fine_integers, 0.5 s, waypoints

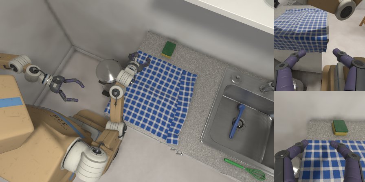R 603 -214 1019, 86 -1 -51, -2 -100 -1, 52, tips 0 -35 146, 0 34 147. L 260 2 1009, 12 -86 -49, -99 -14 0, 65, tips 0 41 146, 0 -41 146. Camera 142 -389 1956, 27 12 -96, 43 -90 1
60324,-21367,101947,-27272,362,-15526,5183,0,-3485,14583,0,3357,14667,26041,240,100861,17041,-14836,9876,6509,0,4100,14577,0,-4070,14627

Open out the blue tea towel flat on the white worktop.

56647,-29844,101578,-28370,3944,-15332,4853,0,-3235,14585,0,3257,14667,26044,229,100945,17059,-14849,9868,6551,0,4073,14578,0,-4034,14629
